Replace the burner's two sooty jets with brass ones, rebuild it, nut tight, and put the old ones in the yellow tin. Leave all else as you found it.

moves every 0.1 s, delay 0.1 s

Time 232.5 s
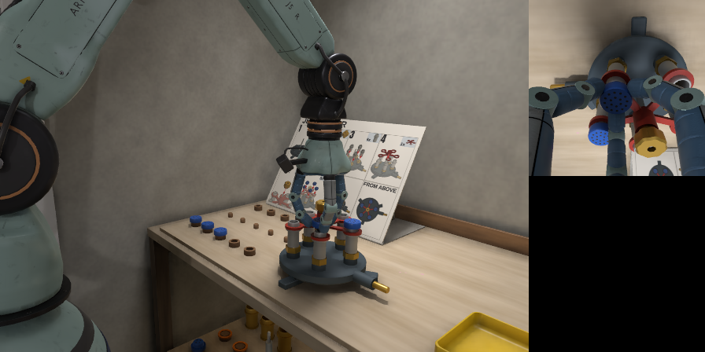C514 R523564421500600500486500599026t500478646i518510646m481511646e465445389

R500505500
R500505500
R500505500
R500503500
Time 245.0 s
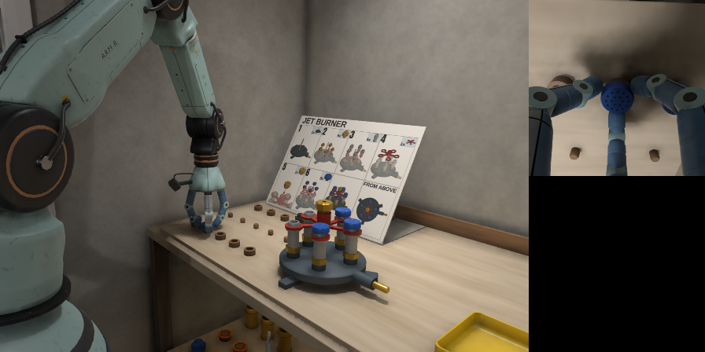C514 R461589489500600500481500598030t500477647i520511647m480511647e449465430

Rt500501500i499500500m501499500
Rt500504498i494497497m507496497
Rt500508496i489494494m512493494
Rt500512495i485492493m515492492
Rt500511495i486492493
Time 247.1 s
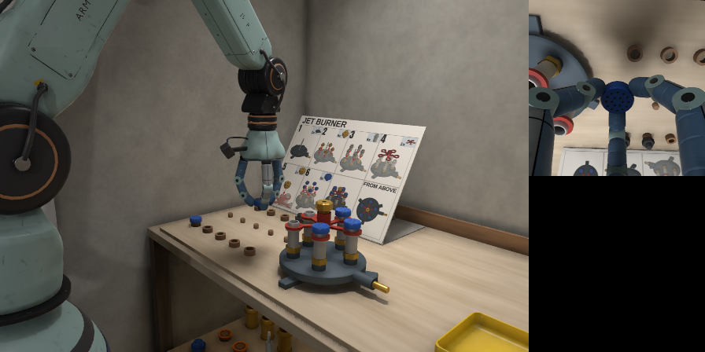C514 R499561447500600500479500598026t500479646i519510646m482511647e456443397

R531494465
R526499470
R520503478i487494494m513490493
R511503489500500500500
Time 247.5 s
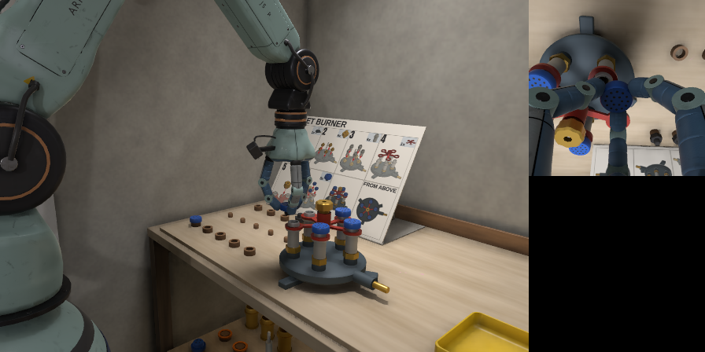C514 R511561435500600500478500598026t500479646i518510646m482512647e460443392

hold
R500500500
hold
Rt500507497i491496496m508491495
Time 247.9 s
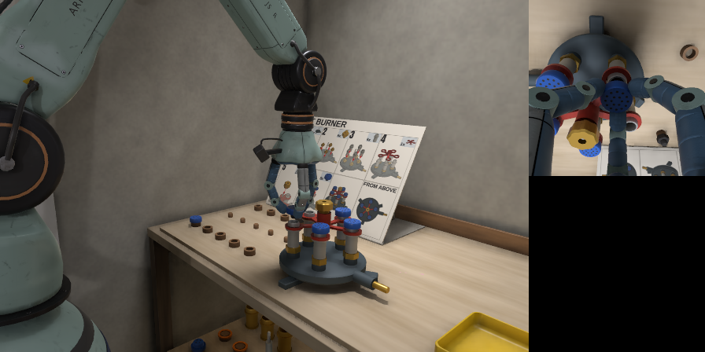C514 R512561434500600500478500598026t500479646i518510646m482512647e460443392

R499501500
R498503499
R499504500i492496497
R500504500
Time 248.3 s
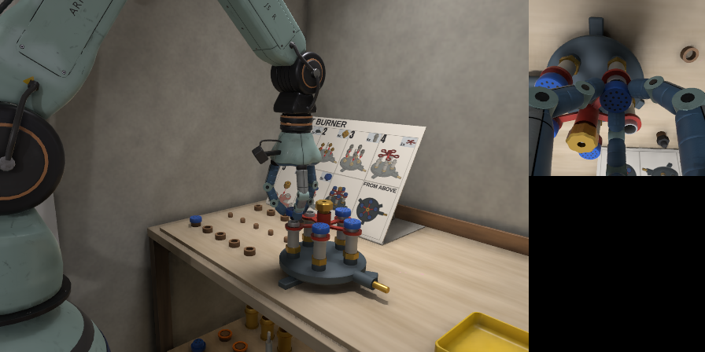C514 R512562434500600500478500598027t500478646i517511646m481510647e460443392

R500504500
R500505500
R500505500
R500504500
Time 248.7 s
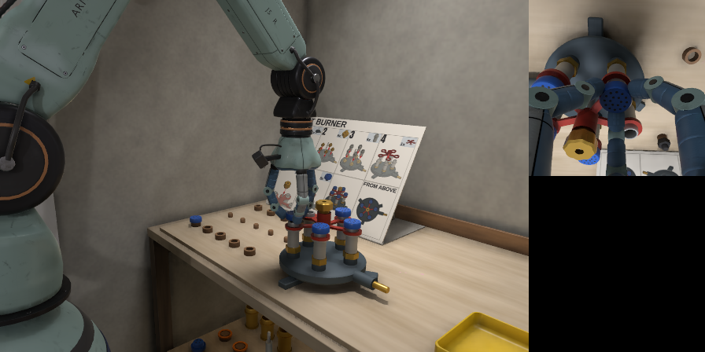C514 R512564434500600500478500598027t500478646i517511646m481510647e461444393

R500504500
R500504500
hold
hold
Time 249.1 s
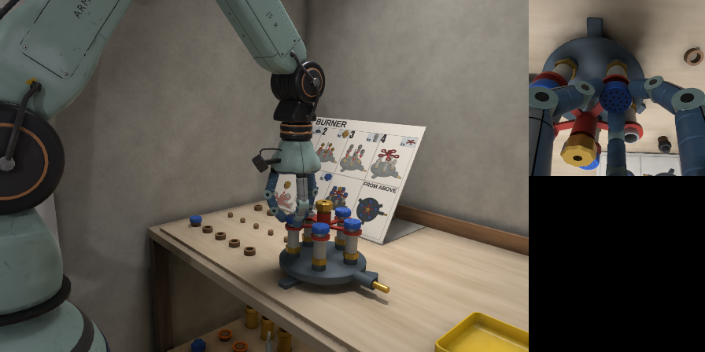C514 R512565434500600500478500598027t500478646i518511646m481510646e462445393

Rt500504499i496498499m505496498
R500500500t500499500i499500500m501500500
Rt500498500i502501500m498501500
R500498500t500496500i504502500m497502500
R500493500t500494500i506504500m494503500
R499488501i506503500m495503500
R491486510
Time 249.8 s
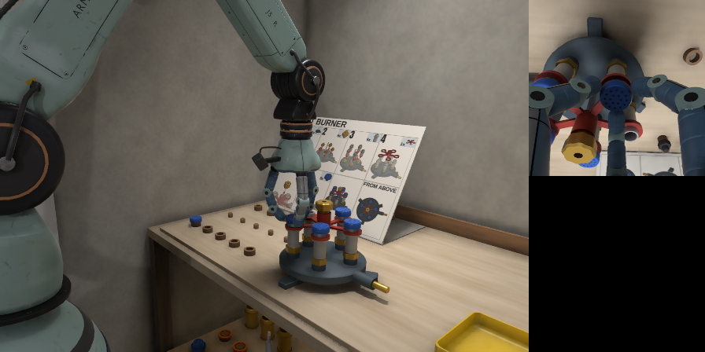C514 R512563434500600500479500598038t500472647i522514646m476513647e460443392

R482487520m499501500
R474494530500499500500
R469502536
R467509538
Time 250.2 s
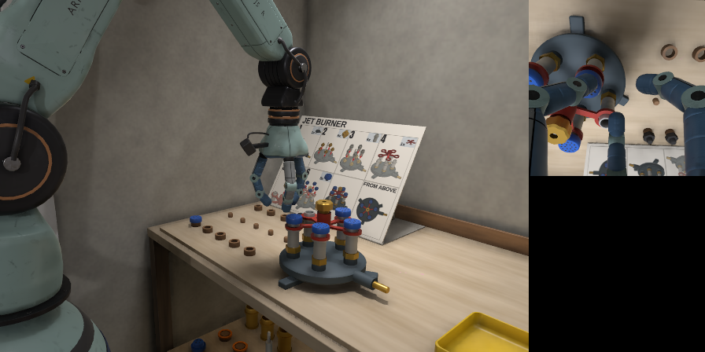C514 R502559444500600500478500597043t500470647i525515646m474515647e456443395

R467512538500500500500
R467513537
R468514537
R467515537
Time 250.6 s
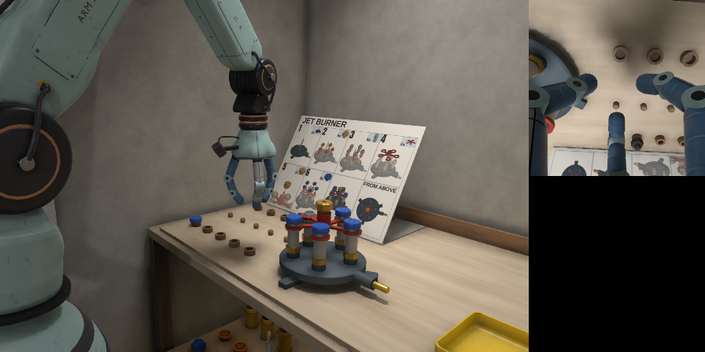C514 R488564460500600499478501597043t500470647i525515646m474515647e454447405

R467516537501499500500
R468516537
R468517537
R468517536
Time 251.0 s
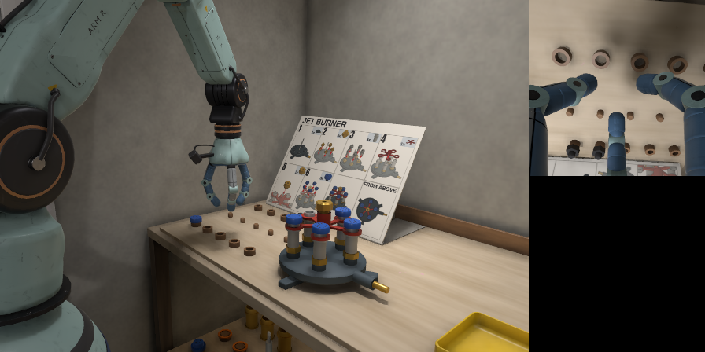C514 R473571476501600500477500597043t500470647i525515646m474515647e451453417

R468518536
R468518536500499500500
R469517535
R474515530
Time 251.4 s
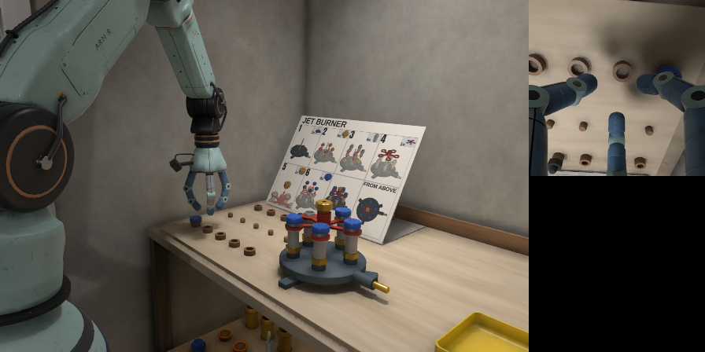C514 R459579492501600499476501597043t500470647i525515646m474515647e445463429

R481512522
R490507513
R497502504
hold
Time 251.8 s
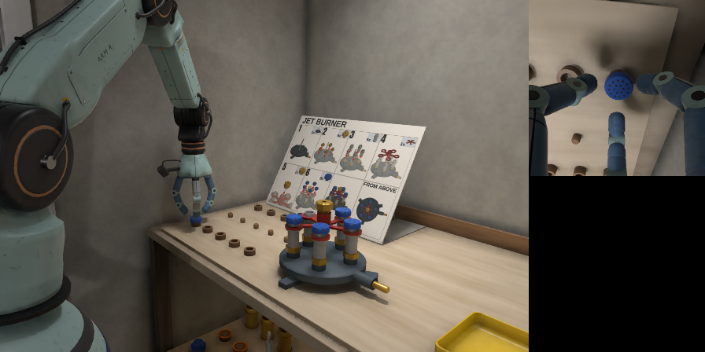C514 R452583500501600499476501597043t500470647i525515646m474515647e443467433

hold
R500506500
R500512500t500501500m501500500
R500514500t500504499i496497499m505497499
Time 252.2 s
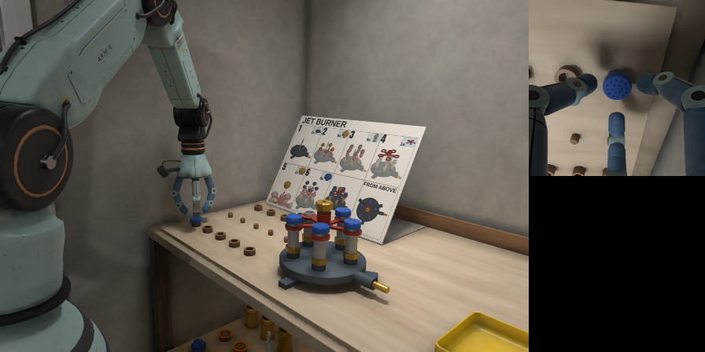C514 R452585500500600500476500597043t500470647i525515646m474515647e443468434

R500512500t500503500i498499500m503499500
R500507500t500504499i495497499m505497498
Rt500499500i501501500m500500501
Rt500500501i500500501m499500501
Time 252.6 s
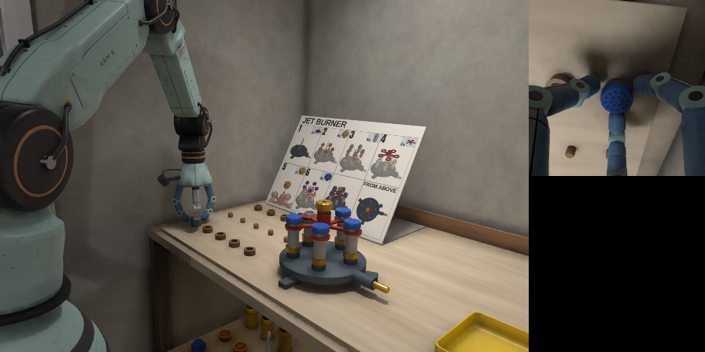C514 R452589500500600500476500597034t500474646i522513646m479512646e444470435

Rt500504501i498499501m503498501
Rm505497500
Rt500506500i496498500m505497500
Rt500506500i495497500m505497500
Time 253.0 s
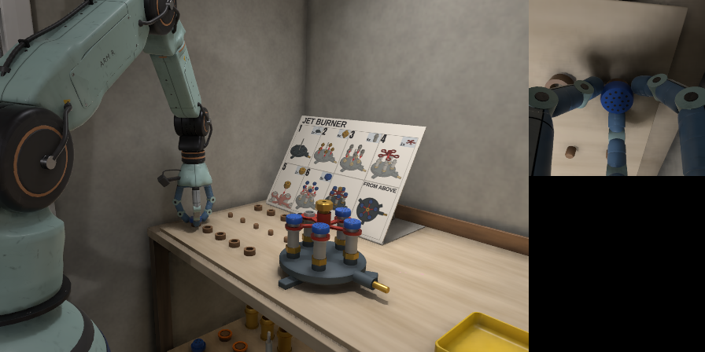C514 R452589500500600500476500597029t500478647i520512647m481511648e444470435

Rt500502499i499499499m502499499
Rt500506497i494496497m508496496
Rt500510495i489493494m513492493
Ri487493494m513492493
Rt500508497i490495496m510493495
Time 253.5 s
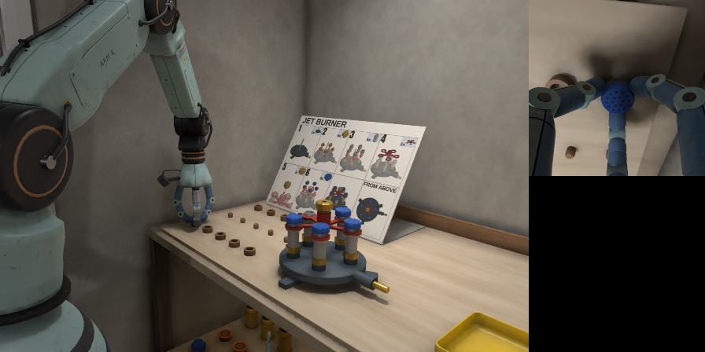C514 R452589500500600500476500597027t500479647i520511646m482511647e444470435

R500498500
R500490500
R502483499
R511480492500497500500
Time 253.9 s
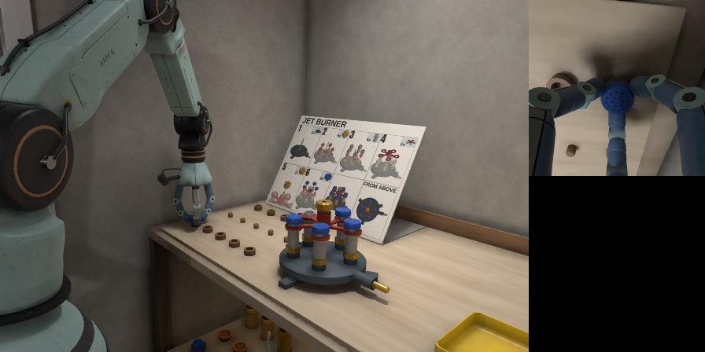C514 R452587500500600500476500597027t500479647i520511646m482510647e443468434

R521481483500494501500
R529481477500492501500t500509496i489495495m511493495
R535480474500489500500t500510496i488494495m512493494
R536481472500488500500t500511495i486493494m514492493
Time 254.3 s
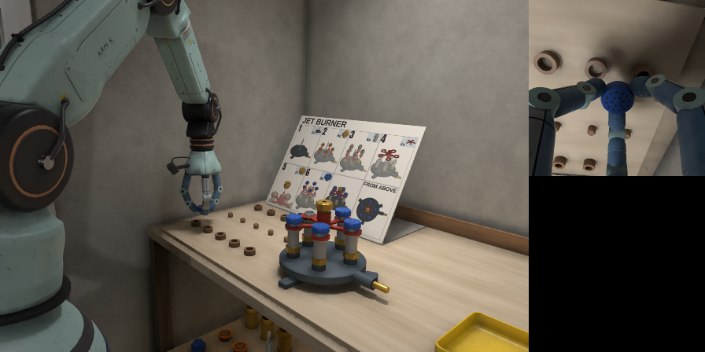C514 R462578492500600500466500594027t500479647i519511646m482510647e448460425

R536482472500488500500
R537483472499488500500t500509496i488494495m512492494
R538483471499487500500t500510496i487493494m514492493
R537485472500488500500t500511495i486492493m515491492
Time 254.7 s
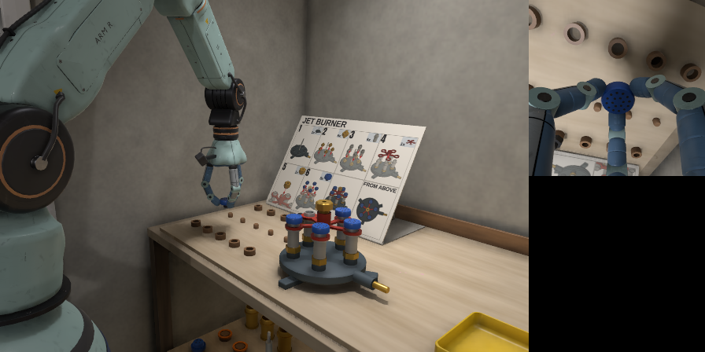C514 R479570480500600500449500586026t500480646i519511646m482510647e454454415

R537485472500488500500
R537486471499488500500
R538487470499488500500
R539488471500487499500
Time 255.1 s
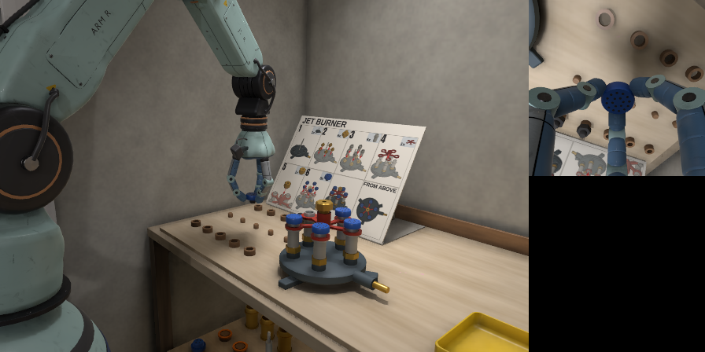C514 R495564468499600500434499575026t500480646i519511646m482510647e459450407

R539490471500487499500t500509496i487494494m513492493
R538493471499488500500t500511496i486493494m514491493
R537496471499489500500
R531500476500492499500m515492493
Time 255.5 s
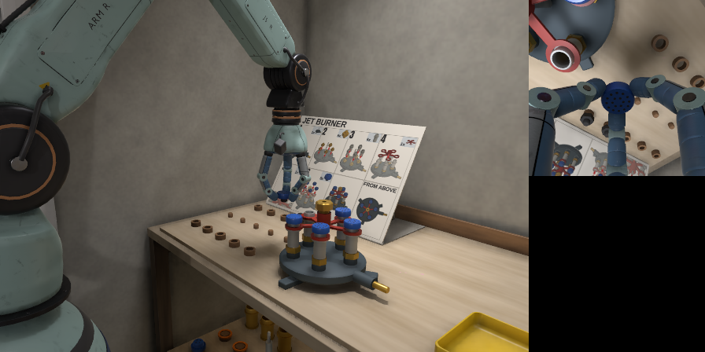C514 R512560455499600500421499561026t500480647i519511646m482510647e464450401

R524503482500495499500
R512503491500497500500
R504501497
hold
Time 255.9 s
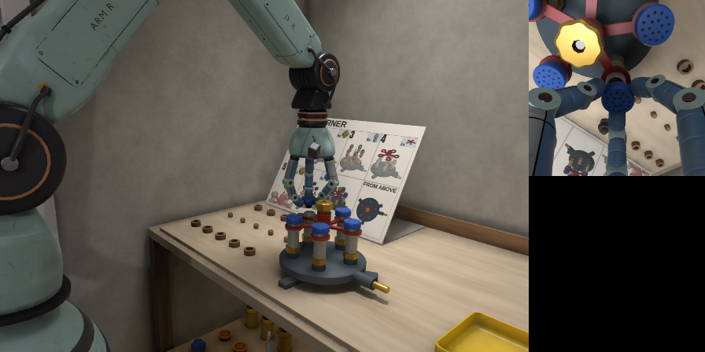C514 R521561448499600500417499555026t500480647i519511646m482511647e467451400

hold
hold
R500502500
R501503500
R501504500
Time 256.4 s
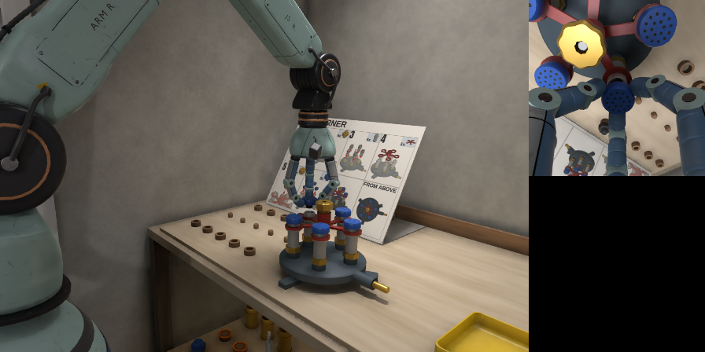C514 R521562448500600500417500556026t500480647i519511646m482511647e467451400

R500505500
R500505500t500509496i488494495m513492494
R500504500t500507497i490495496m511494495
R500504500
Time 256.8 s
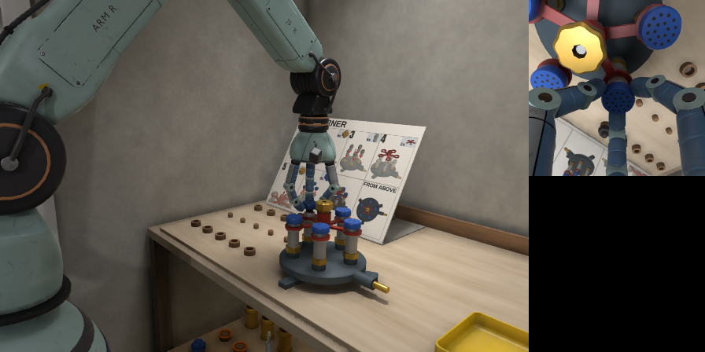C514 R521564448500600500417500556026t500480647i519512646m482511647e468452401

R500505500
R500505500
R500505499
hold
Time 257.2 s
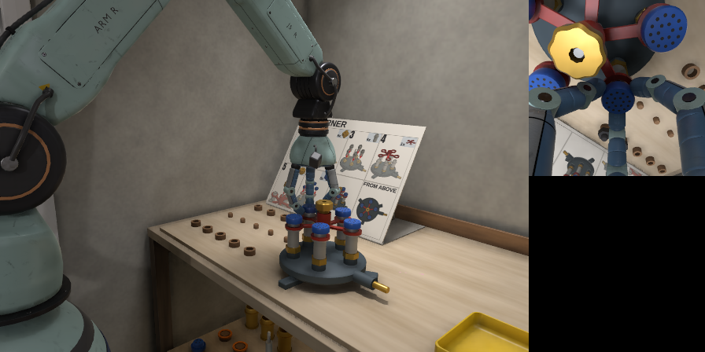C514 R521566448500600500417500556027t500480647i519512646m482511647e469453401

hold
Rt500506498i491496497m509495496
R500500500t500502499i497499499m503498499
R500499500t500499500i501500500m499500500
R500498500t500497500i503501500m497502500
R500493500t500495500i504502500m496502500
